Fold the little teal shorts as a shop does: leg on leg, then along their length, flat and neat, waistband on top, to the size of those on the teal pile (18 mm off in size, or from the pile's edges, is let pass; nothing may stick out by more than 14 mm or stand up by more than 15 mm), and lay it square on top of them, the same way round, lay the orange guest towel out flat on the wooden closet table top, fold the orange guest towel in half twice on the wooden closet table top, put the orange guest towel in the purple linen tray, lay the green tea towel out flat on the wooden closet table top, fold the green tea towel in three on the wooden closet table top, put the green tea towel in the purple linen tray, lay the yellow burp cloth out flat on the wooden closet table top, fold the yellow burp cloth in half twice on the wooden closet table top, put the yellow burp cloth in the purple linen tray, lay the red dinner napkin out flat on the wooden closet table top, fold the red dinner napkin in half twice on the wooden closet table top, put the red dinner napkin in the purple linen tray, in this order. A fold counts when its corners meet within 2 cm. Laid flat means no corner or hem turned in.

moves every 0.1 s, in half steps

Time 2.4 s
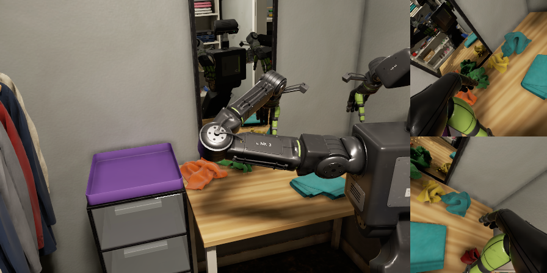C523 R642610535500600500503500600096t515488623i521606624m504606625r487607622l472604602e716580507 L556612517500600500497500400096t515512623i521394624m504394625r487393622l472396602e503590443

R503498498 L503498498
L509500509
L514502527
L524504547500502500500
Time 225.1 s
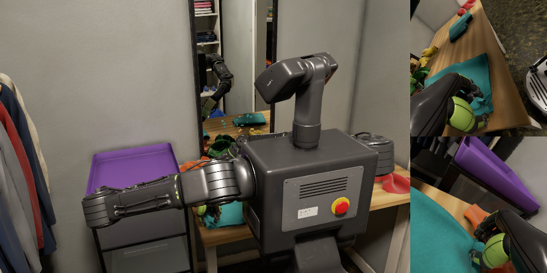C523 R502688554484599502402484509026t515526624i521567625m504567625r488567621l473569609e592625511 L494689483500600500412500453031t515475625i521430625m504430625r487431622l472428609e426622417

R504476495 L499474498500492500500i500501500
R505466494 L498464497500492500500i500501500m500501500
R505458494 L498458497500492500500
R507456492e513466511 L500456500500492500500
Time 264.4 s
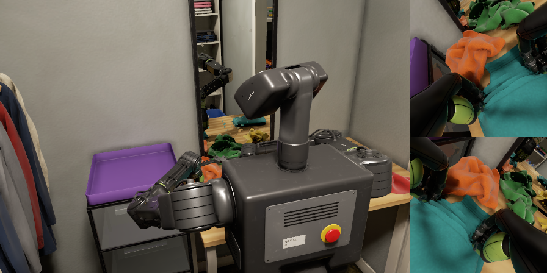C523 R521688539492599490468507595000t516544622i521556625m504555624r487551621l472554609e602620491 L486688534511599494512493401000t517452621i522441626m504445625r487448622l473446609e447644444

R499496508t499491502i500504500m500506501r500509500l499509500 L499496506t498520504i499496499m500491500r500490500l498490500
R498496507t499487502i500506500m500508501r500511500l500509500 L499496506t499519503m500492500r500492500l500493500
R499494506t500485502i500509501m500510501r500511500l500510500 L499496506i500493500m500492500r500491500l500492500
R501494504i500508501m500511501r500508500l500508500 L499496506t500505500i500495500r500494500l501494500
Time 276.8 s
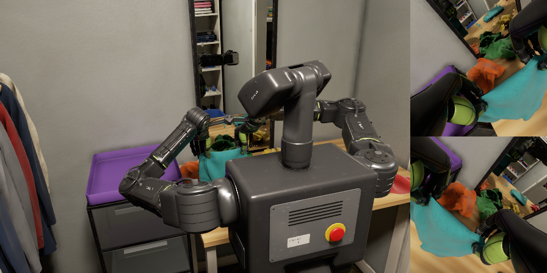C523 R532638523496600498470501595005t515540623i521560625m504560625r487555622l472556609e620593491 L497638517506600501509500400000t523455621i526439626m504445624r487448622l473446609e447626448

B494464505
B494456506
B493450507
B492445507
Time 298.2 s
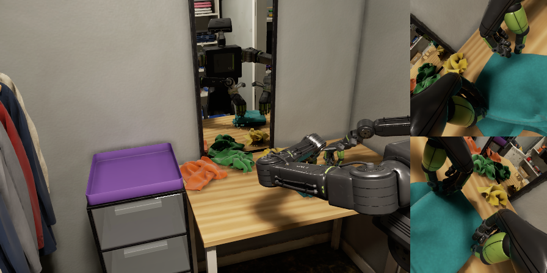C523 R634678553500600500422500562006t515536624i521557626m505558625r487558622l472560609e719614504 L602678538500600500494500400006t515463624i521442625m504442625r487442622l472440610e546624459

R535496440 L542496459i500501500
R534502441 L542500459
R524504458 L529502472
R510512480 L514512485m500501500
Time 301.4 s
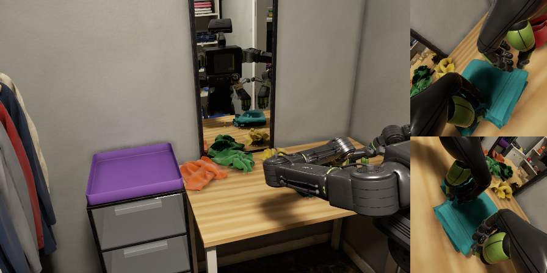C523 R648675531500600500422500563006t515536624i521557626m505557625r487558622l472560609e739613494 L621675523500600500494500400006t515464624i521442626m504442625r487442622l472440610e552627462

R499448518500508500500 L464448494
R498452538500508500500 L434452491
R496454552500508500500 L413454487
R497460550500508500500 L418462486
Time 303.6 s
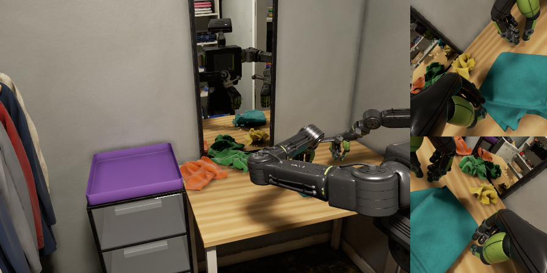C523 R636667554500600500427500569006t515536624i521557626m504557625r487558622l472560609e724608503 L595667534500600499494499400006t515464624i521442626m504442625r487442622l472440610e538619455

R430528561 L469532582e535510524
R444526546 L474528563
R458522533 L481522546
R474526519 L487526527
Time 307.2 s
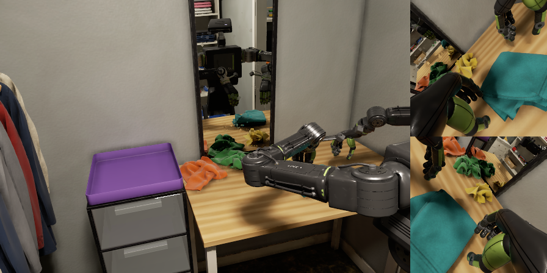C523 R640661547500600501433499575039t515520624i521574625m504573625r487575622l472576609e727606501 L595661524500600501494501400039t515480624i521426626m504426625r487425622l473423610e534618451

R512490486 Lt500501500
R500494497 L498496497
hold
R499498498 L500498497
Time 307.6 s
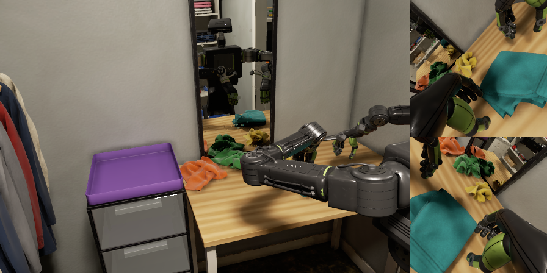C523 R641660546500600500434500575040t515519624i521574625m504575625r487575622l472577609e729605501 L595660523500600500494500400040t515481625i521426626m504426625r487425622l473423610e533616450

hold
hold
R500496497 L503496498
hold
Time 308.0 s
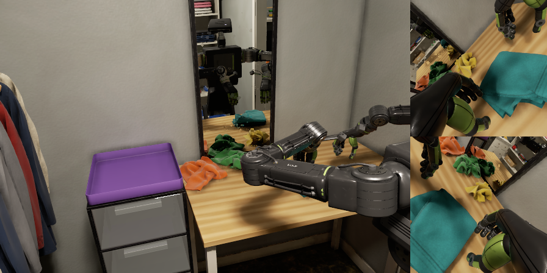C523 R641660546500600500434500575040t515519624i521574625m504575625r487575622l472577609e729605500 L595660523500600500494500400040t515481625i521426626m504426625r487425622l473423610e533616450

hold
R500498497
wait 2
B502505499
B506513498
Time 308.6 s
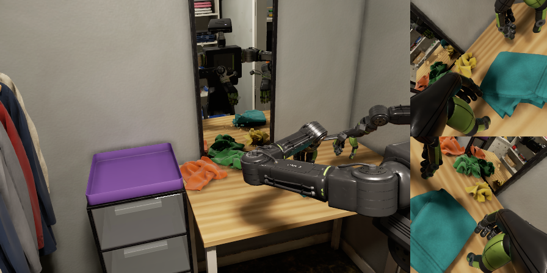C523 R641660546499600500434500575040t515519624i521574625m504575625r487575622l472577609e727605500 L595660523500600500494500400040t515481625i521426626m504426625r487425622l473423610e531616451

B510523496
B513533494
B517541493
B520548492
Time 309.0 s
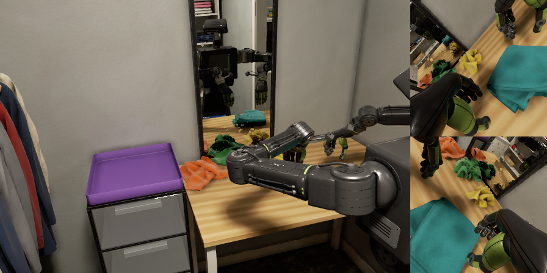C523 R629660547500600500435500576040t515519624i521574625m504575625r487575622l472577609e715605500 L582660525500600500493500400040t515481625i521426626m504426625r487425622l473423610e519616453

B523554491
B525558489
B526561489
B527563489
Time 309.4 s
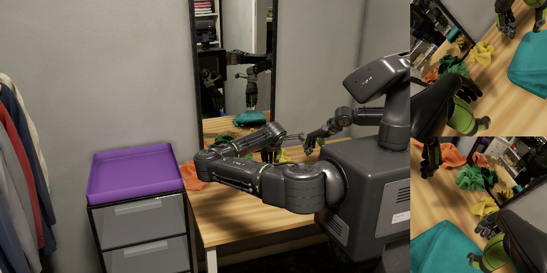C523 R607660550500600500437500578040t515519624i521574625m504575625r487575622l472577609e692605500 L560660529500600500490500401040t515481625i521426626m504426625r487425622l473423610e494616460

B527563489
B527561489
B525558490
B523554490
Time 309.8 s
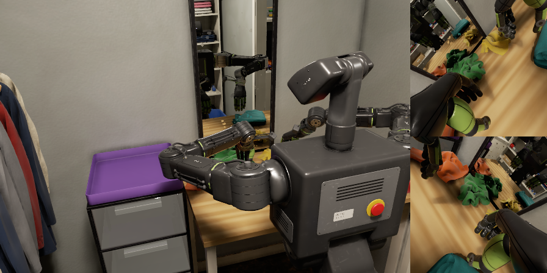C523 R582660554500600500440500580040t515519624i521574625m504575625r487575622l472577609e667605501 L535660535500600500486500401040t515481625i521426626m504426625r487425622l473423610e467616467

B520548491
B518542493
B514533495
B510524496
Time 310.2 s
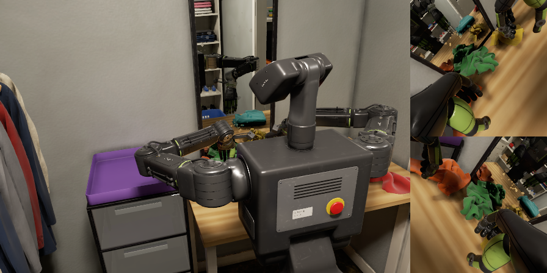C523 R565660557500600500442500581040t515519624i521574625m504575625r487575622l472577609e649605503 L517660539500600500484500401040t515481625i521426626m504426625r487425622l473423610e449616473

B506515497
hold
hold
R502498499 L502498499 B500500500
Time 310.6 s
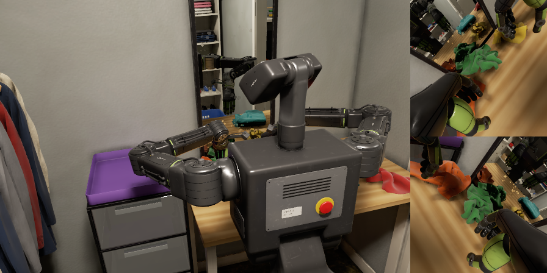C523 R563660557500600500442500582040t515519624i521574625m504575625r487575622l472577609e646605503 L515660540500600500484500401040t515481625i521426626m504426625r487425622l473423610e445616474

R484498502 L484498502500498500500
R459500505500502500500 L460500507500496500500
R433500510 L439502512500494500500
R419500515500502500500 L427502516500492500500
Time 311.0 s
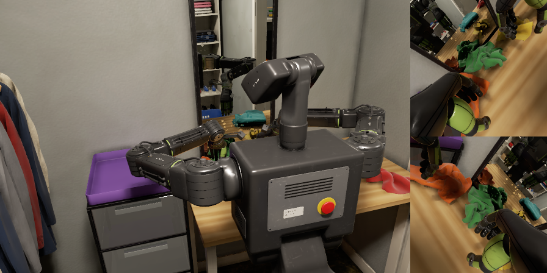C523 R555660559500600500443500582040t515519624i521574625m504575625r487575622l472577609e639606507 L508660541500600500486500401040t515481625i521426626m504426625r487425622l473423610e442616472

R413500514500504500500 L424500518500492500500
R411500511e415500533 L424500518500492500500
R411502511502504499500e411498528 L423502517500492500500e473494473
R415502513e414502521 L425502515502492499500
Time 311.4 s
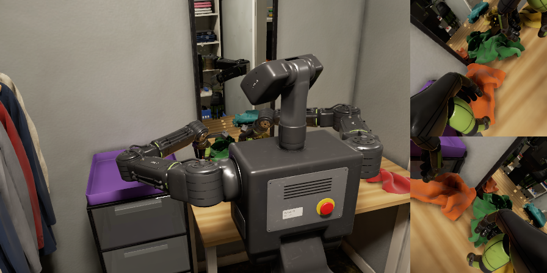C523 R536661562500600499445501584040t515519624i521574625m504575625r487575622l472577609e621606513 L491661546500600500492500400040t515481625i521426626m504426625r487425622l473423610e436616466

R431500514501502502500 L438498513502494499500
R453500510501502502500 L457500509500496500500
R478500504 L481498504
L496496501501498502500
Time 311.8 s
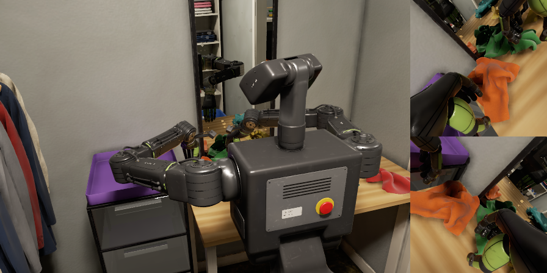C523 R525661565500600499446501584040t515519624i521574625m504575625r487575622l472577609e610607515 L481661548501600500495500400040t515481625i521426626m504426625r487425622l473423610e433615462

hold
R503498498 L503498498
hold
hold
R502498499
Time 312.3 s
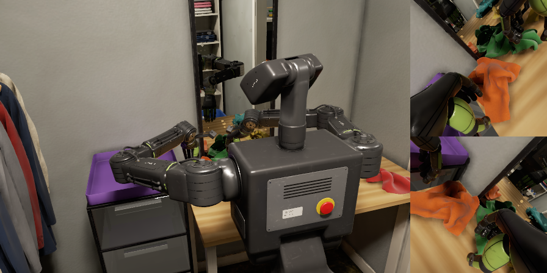C523 R525661565500600500446500584040t515519624i521574625m504575625r487575622l472577609e610607515 L481661548500600500496500400040t515481625i521426626m504426625r487425622l473423610e433615462

R503498500 L502500499
hold
hold
hold
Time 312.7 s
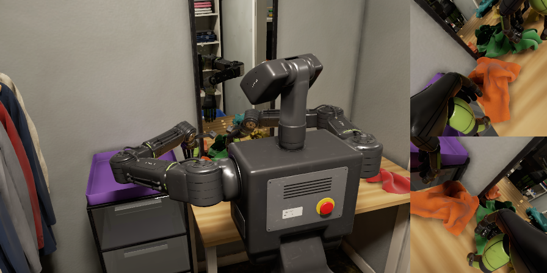C523 R525661565500600500446500584040t515519624i521574625m504575625r487575622l472577609e610607515 L481662548500600500496500400040t515481625i521426626m504426625r487425622l473423610e433615462

R516498488 L502506499501498504500i500501500r500501500l500501500
R533496478500498500500 L502514499501496509500t500498500i500502500m500501500r500502500l500502500
R551494465500496500500 L500526500502494513500
R558492457500494500500 L498534501505492516500r500502500l500502500
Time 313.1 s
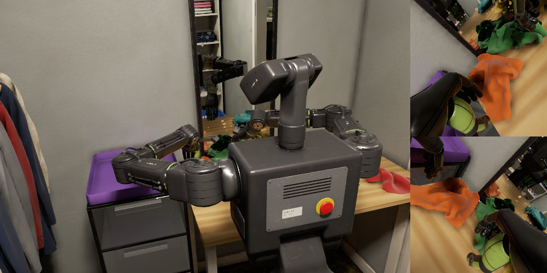C523 R533661560500600500444500583040t515519624i521574625m504575625r487575622l472577609e617607514 L480666549493600501499501400037t515479625i521427626m504427625r487427622l473425610e434617463

R557492459500494500500 L497540500504492519500t500499500i500501500m500502500
R548494465500494500500e551492485 L497542500504492519500i500502500m500501500r500502500l500502500
R539496472500494500500 L496542501504492519500t500494499i500504499m500501499
R531498478499494498500 L494544499504492519500t500499500i500501500m500501500
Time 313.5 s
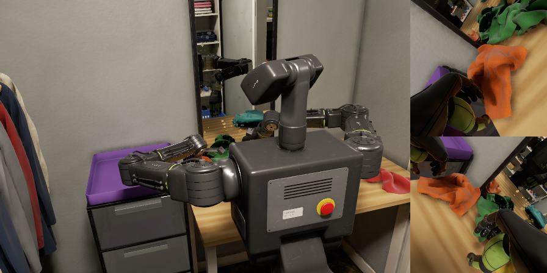C523 R543660553500600500440500580040t515519624i521574625m504575625r487575622l472577609e631606510 L478677549477597504506505400032t515476624i521430625m504428625r487429622l473427610e438622467

R518498487 L494544499505492516500t500496499i500503499m500502500
R508498494498496501500 L496546498503494510500t500501500i500499500e516518508
R502498496 L492546499502498506500m500501500e510516503
L487546499
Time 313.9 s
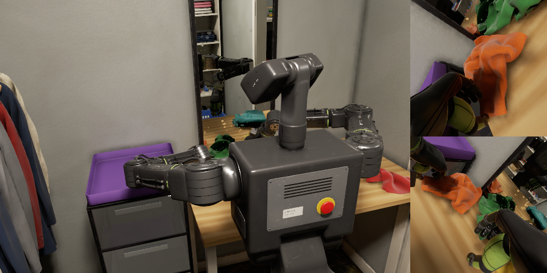C523 R544660552499600500439500579040t515519624i521574625m504575625r487575622l472577609e633605510 L477686549472596504508507401031t515476624i521430625m504430625r487429622l473427610e440625467

L490540497
R502496499 L496526498
L499518498
L500512500
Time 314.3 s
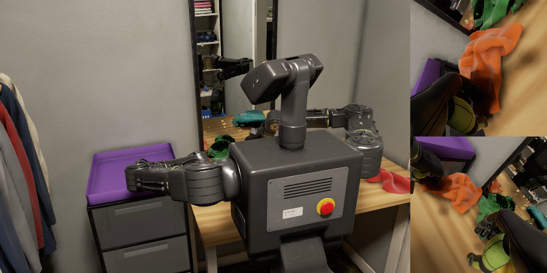C523 R544660552500600500439500579040t515519624i521574625m504575625r487575622l472577609e633605510 L476691550472596505508507401032t515476624i521430625m504430625r487429622l473427610e441628467

hold
hold
L499508496r500504500l500504500
L499508496t500494499i500501500m500502500r500506500l500506500
L499510496t501487497i500504499m500503499
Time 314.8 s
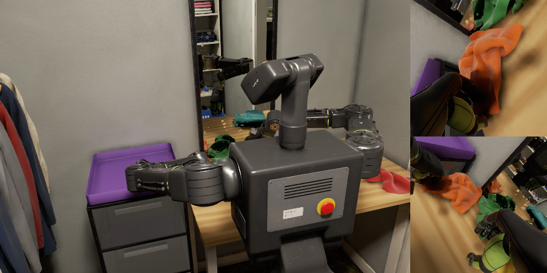C523 R544660552499600500439500579040t515519624i521574625m504575625r487575622l472577609e633605510 L476691550472596506508508401030t515476624i520431625m504430625r487432622l473430610e441629467

Lt501483496i500507499m500504499
Lt501485496i500508499m500505499r500502500l500502500
L498508494t501485495i500511498m500506499
L498508494t501487495i500512497m500506498r500503500l500503500
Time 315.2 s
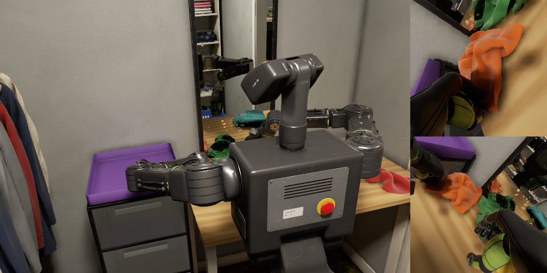C523 R544660552499600500439500579040t515519624i521574625m504575625r487575622l472577609e633605510 L476691550472596506508509401006t516457619i520436624m504436624r487436622l473433610e441629467

Lm500505499r500503500l500503500
L498510497t502489496i500511497m500506499r500504500l500504500
L499510498i500511497
Lt502486494i500513497m501507498r500502500l500502500
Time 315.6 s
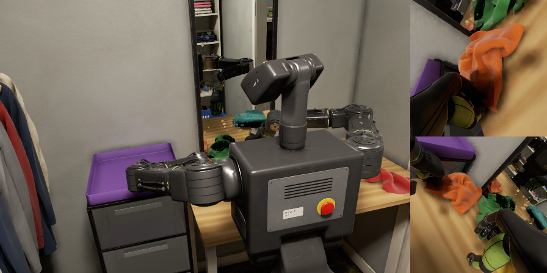C523 R544660552499600500439500579040t515519624i521574625m504575625r487575622l472577609e633605510 L476691551472596506507508401001t516455619i520439623m504438624r487440622l473437610e441629467

L499508498t503484492i500514496m501508497r500502500l500502500
L499510498t503483492m501509497r500502500l500502500
L499510498t503481491i500514495m500509497r500502500l500502500
Li499514495m500509497r500502500l500502500
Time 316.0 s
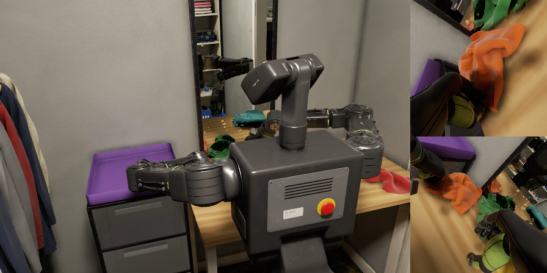C523 R544660552499600500439500579040t515519624i521574625m504575625r487575622l472577609e633605510 L476691551472596506508508401000t516455620i521441624m504439625r487442622l473440610e442629467

Lt503480490i499515494m500510496r500502500l500502500
L500512497
Lr500501500
hold
L498510497r500501500l500501500
Lt503480490
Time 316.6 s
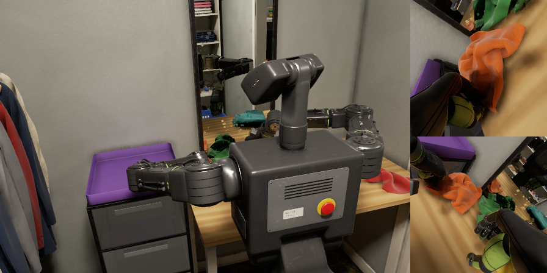C523 R544660552499600500439500579040t515519624i521574625m504575625r487575622l472577609e633606510 L476691552472596506508508401000t516455620i520441624m504440625r487444622l473442610e442629468

hold
Li500515495
hold
Lm501510496
Lt503479489i499516494r500501500l500501500
Lt503478489m501509497
L502510496
L502502496498500497500
L504492495i499516494m500510496r500501500l500501500
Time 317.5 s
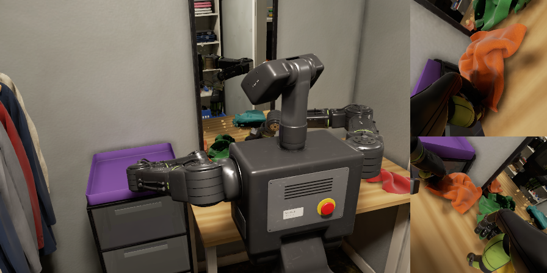C523 R544660552500600500439500579040t515519624i521574625m504575625r487575622l472577609e632606510 L475691552472596505508508401000t516455621i521442625m504441625r487446622l473444610e442629467

L507480492499500496500t503477488i499517493
L512466489501500494500i499518493r500501500
L513456488500500493500t503477488i499519493m501506498r500501500l500501500e490478497
L515454487500502493500r500502500l500502500e490476500
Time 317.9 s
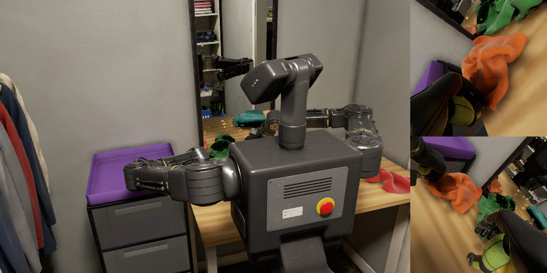C523 R544660552500600500439500579040t515519624i521574625m504575625r487575622l472577609e633605510 L478685550476597505508507401000t516453620i523440625m504450621r487447622l473445610e440626467

R500498497 L515454484500502493500t503478488i497520492
L516452478500502490500m500502499r500502500
L519444471501504487500i497521492l500501500
L522442459501506487500t505479489
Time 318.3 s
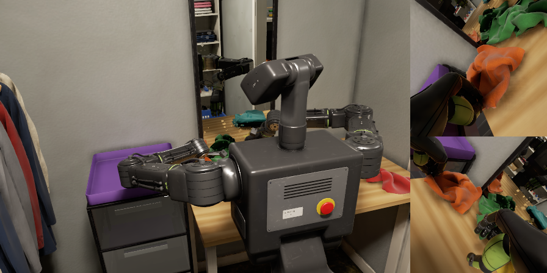C523 R544660552500600500439500579040t515519624i521574625m504575625r487575622l472577609e633605510 L482674545485599506506507400000t515451620i523441626m504451622r487449622l473446610e435621463

L523440451499506486500
L527440448499506486500i496521491m500503499l500501500
L525444447499506486500t504479488r500501500e478476477
L527450446501506487500i495522491
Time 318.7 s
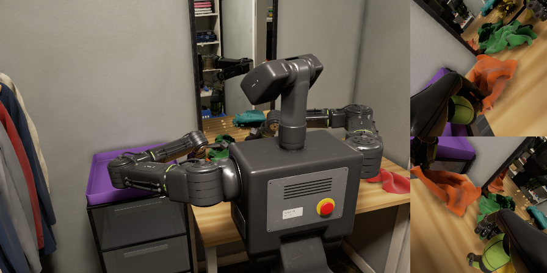C523 R544660552500600500439500579040t515519624i521574625m504575625r487575622l472577609e633605510 L487663535494600507503507400000t515450620i523440626m504451622r487449622l473447610e431618458

L524454445500504490500m501504499l500501499
L524458445500504493500
L521460445500506497500t507478488i502523490m501505498r500501500
L522464442502506499500i503525490l499501500
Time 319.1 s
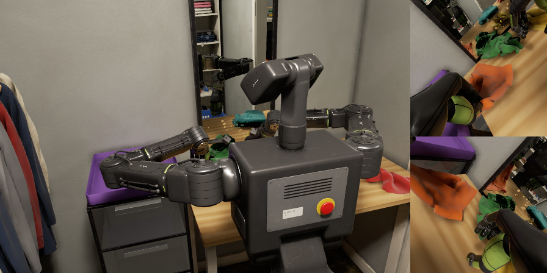C523 R544660552500600500439500579040t515519624i521574625m504575625r487575622l472577609e633605510 L492654524500600508499508400000t514450620i517439627m504451623r487450622l473448609e427614454

L522468439
L520470443500504500500
L516478454500504500500e494484492
L509486469
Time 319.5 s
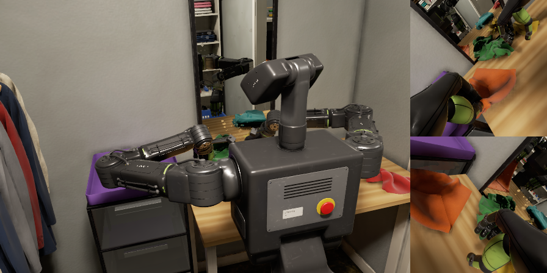C523 R544660552500600500439500579040t515519624i521574625m504575625r487575622l472577609e633605510 L496648512500600509496509400000t514450620i516438627m504451623r487451622l472449609e425612452

L505494484
hold
L500498497
hold
hold
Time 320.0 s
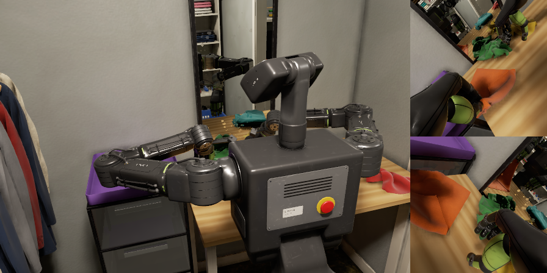C523 R544660552500600500439500579040t515519624i521574625m504575625r487575622l472577609e633605510 L497648510500600509496509400000t515450620i516438627m504452622r487451622l472449609e425611451

hold
hold
hold
hold
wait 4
